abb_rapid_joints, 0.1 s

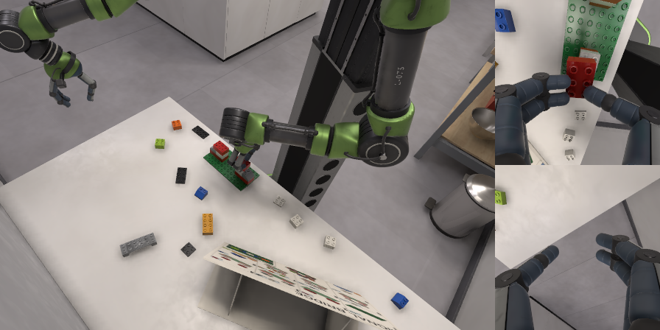R joints 0 51 24 -1 -115 -1, 646 -227 964, -1 0 -100, 100 1 -1, 46, tips 0 -33 146, 12 31 146, -12 31 146. L joints -34 -25 108 36 -100 67, 199 68 861, 1 1 -100, -85 -52 -1, 15, tips 0 16 129, 12 -16 131, -12 -16 131. Torso joints 776. Base. Camera 464 594 1629, -28 -53 -80, -94 34 11
T_ROB_R: MoveAbsJ [0.4,51.3,23.5,-0.8,-115.3,-0.9], vmax, fine, tool0;
T_ROB_R: g_MoveTo 46.4;
T_ROB_R: Set_thumb [0.0,-32.6,145.6];
T_ROB_R: Set_index [11.5,30.9,146.5];
T_ROB_R: Set_middle [-11.5,30.9,146.5];
T_ROB_L: MoveAbsJ [-33.8,-25.1,108.4,35.8,-99.9,66.5], vmax, fine, tool0;
T_ROB_L: g_MoveTo 14.6;
T_ROB_L: Set_thumb [0.0,15.7,128.8];
T_ROB_L: Set_index [11.5,-16.0,130.9];
T_ROB_L: Set_middle [-11.5,-16.0,130.7];
Set_torso [776.0];
Set_base [0.0,0.0,0.0];

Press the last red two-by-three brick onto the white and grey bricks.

T_ROB_R: Set_thumb [0.0,-32.5,144.9];
T_ROB_R: Set_index [11.5,30.4,146.2];
T_ROB_R: Set_middle [-11.5,30.4,146.2];
T_ROB_L: MoveAbsJ [-37.5,-24.4,104.7,35.6,-98.5,63.8], vmax, fine, tool0;
T_ROB_L: g_MoveTo 0.0;
T_ROB_L: Set_thumb [0.0,5.7,122.9];
T_ROB_L: Set_index [11.5,-8.0,126.9];
T_ROB_L: Set_middle [-11.5,-9.0,126.8];
Set_base [0.0,-0.1,0.0];
